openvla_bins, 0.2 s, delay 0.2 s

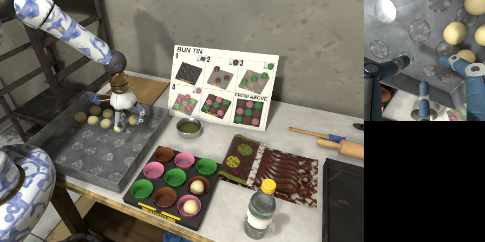R -202 7 959, 3 76 64, 36 -61 70, 54, tips 0 -35 147, 30 18 146, -30 17 146. Base. Camera 706, -3 -76 -64

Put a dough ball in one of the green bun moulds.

113 119 139 128 128 128 97 128 128 128 128 128 128 128 128 128 128 128 128
